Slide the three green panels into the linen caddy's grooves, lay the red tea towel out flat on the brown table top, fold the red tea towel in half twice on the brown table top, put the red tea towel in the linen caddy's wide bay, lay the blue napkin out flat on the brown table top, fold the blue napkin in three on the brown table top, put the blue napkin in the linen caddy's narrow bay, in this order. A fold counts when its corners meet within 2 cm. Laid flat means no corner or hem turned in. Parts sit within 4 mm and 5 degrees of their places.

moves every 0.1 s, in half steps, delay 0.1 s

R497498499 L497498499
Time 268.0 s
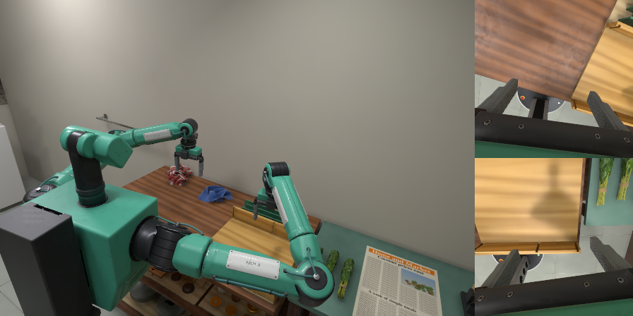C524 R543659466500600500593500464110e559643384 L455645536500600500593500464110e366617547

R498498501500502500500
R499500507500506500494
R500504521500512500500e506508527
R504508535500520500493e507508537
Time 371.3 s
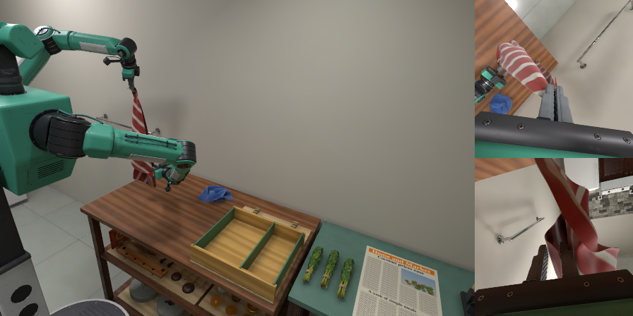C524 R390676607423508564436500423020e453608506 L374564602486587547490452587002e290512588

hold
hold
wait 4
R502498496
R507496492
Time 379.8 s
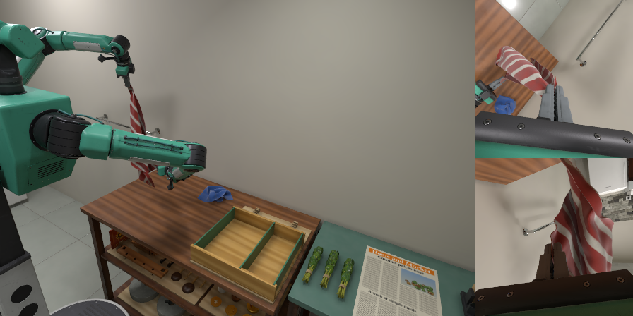C524 R403667600440517578420498440002e466603488 L367562608491589546498454589002e280514591

R537462479493524495500 L473502518497510499500
R536462478493524495500 L471506519497510499500
R534460479493524495500 L474508519497510499500
R528464480494520497500 L478508517498510501500
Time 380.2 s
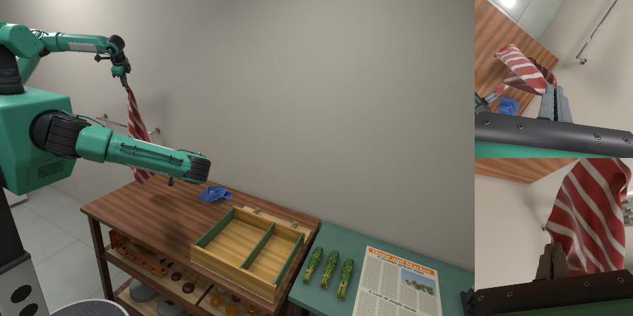C524 R412659596456524586411498455002e470607472 L362563612495589545504455589002e272516593

R524466482495518496500e459600427 L480508514498508501500
R531466485495518496500 L482510513497508499500
R533466486493518492500 L481514515497508499500
R532462484491512489500 L482516517497510499500
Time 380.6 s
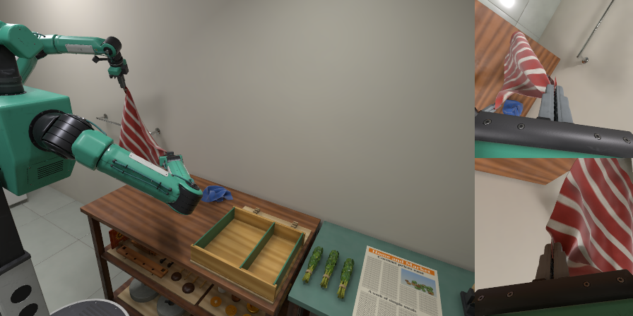C524 R419652592468530590406499467002e464626455 L358566616498590543510457590002e267519595

R528464484489502485500 L483518514499510498500
R528466484487494482500 L485520513499508498500
R525468483486490480500 L485524513497508499500e481516506
R524470482486488480500 L485524513497510499500
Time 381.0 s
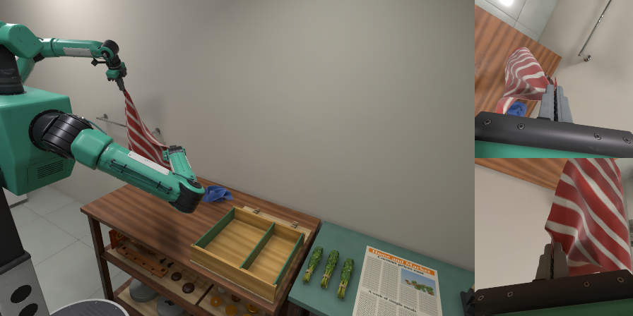C524 R425645588473541587406508467002e466622451 L355570619501591542516458589002e262523597

R522470483485488481500 L484524512497510499500
R521470484485488481500 L485526511497508499500
R519472485485488478500 L488530511497508499500
R520474486485490478500 L488532511497510499500
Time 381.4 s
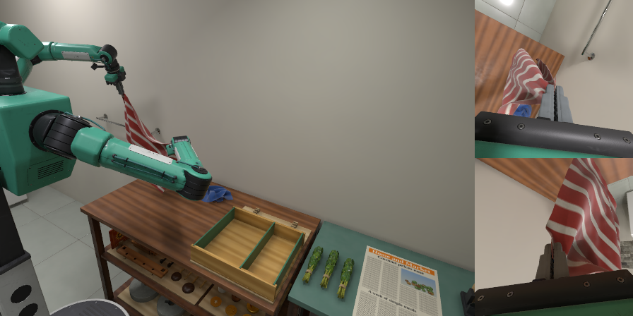C524 R430640585472554580411517458002e472610452 L353576622505592540522460589002e257527599

R519476485485490481500 L490534510499510498500
R519474485485488481500 L490536510499508498500
R519474485486488480500 L490538510497508499500
R517476486486490480500 L490538510497510499500
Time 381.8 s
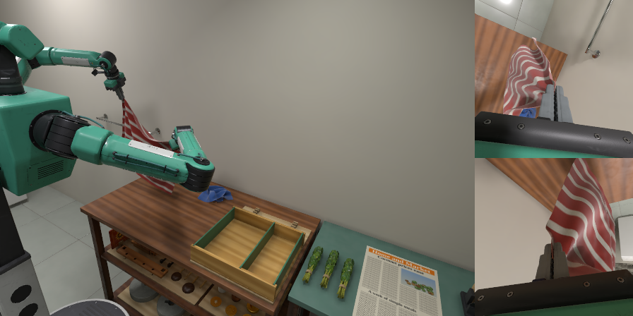C524 R435634582475566571418525448002e474602453 L351584625508592538528461588002e254532601

R517478486485490478500 L492542509497510499500
R516478488484490479500 L493544508497510499500e492520507
R516478488485488481500 L493544508497508499500
R515478487486488480500 L493544508499508498500
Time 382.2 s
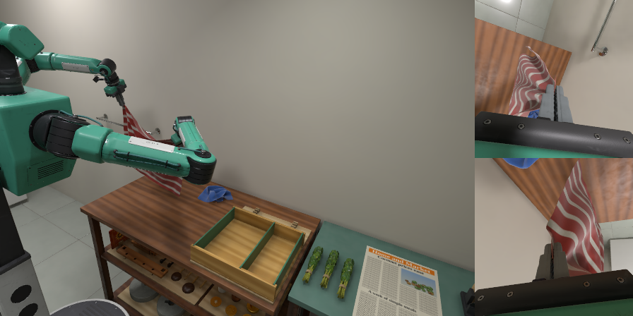C524 R439630580481576562427531439002e476597456 L350594627511593535534463587002e251537602

R514478488486490480500 L497546506499510498500
R512480489485490481500 L498548505497510499500
R512480489485490481500 L498548505497508499500
R510482490486490480500 L498550505497508499500
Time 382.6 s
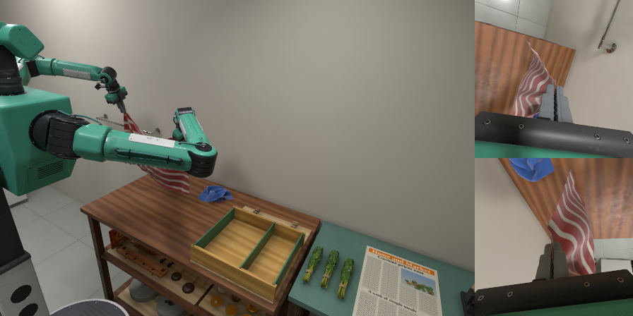C524 R443626578488585552437534430002e476592460 L350604629513593533539464585002e249542604

R508482491486490480500 L500548504499510498500
R508482491487490482500 L499544503499508498500
R508482493489492485500 L500538500499506498500e506516506
R506486494490494487500 L501532502500506500500
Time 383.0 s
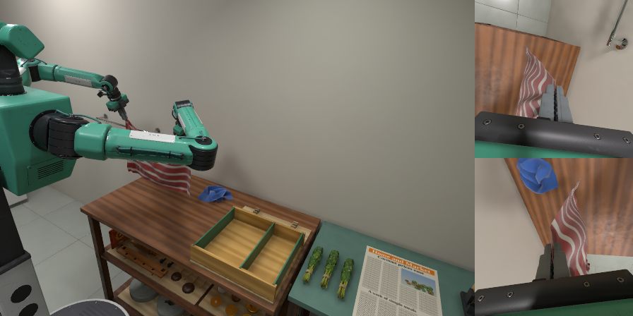C524 R445623576496590543447535423002e477588464 L350615631516594531544465583002e249548605

R503490494491494489500 L502526499500506500500
R500492496493496492500 L500520500
R498494497497498495500 L500510500499502498500
R498496497498498497500 L499506498
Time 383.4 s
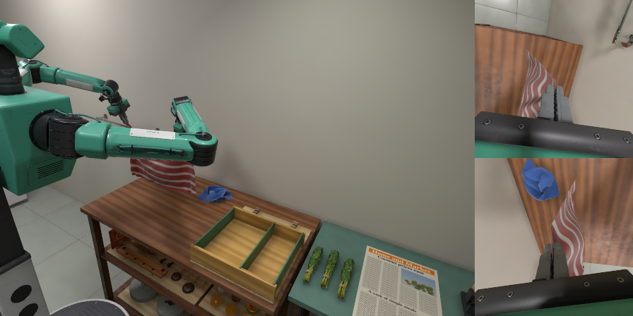C524 R446621576501592538452534419002e476586468 L350620631517594530547465581002e249550606

hold
hold
hold
hold
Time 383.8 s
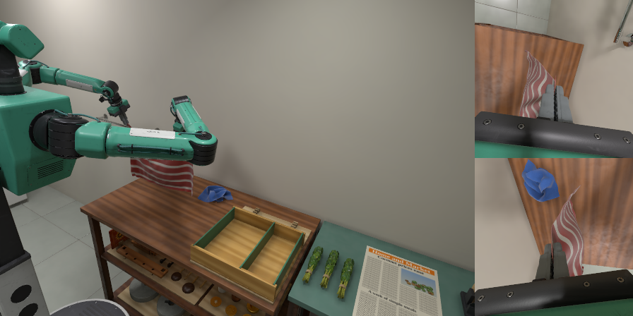C524 R446621575502593538453534419002e476585468 L350621631518594530547465581002e249551606

hold
hold
hold
hold
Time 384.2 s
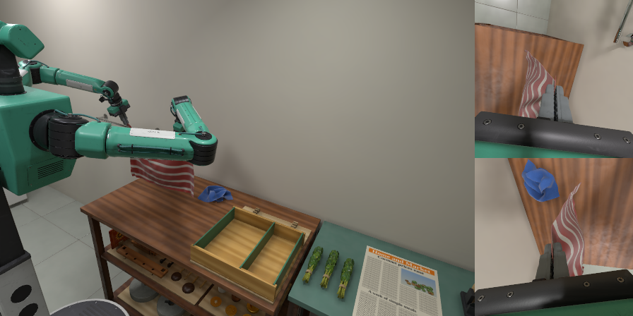C524 R446621575502593538453534419002e476585468 L350621631518594530547465581002e249551606

hold
hold
hold
hold
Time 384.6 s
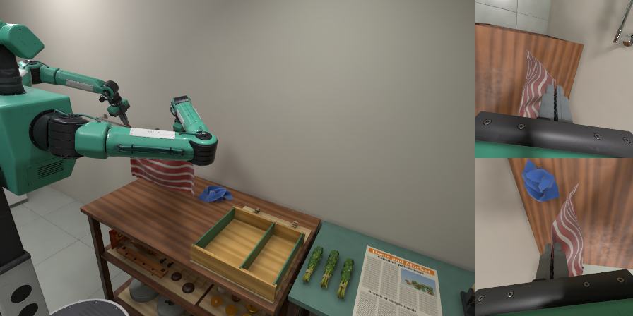C524 R446621575502593538453534419002e476585468 L350621631518594530547465581002e249551606

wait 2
R499496498
hold
Re500506504 L499496498e507504501
hold
Re499512507 Le504510500
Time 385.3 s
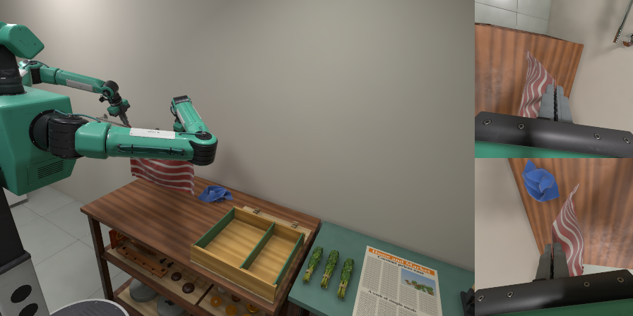C524 R446621576502593538453534419002e476585468 L350621631518594530547465581002e249551606

Re499516507 Le503514498
Re499520507 Le503518498
R499494498e499518507 Le503518498
Re500518509 Le503520498
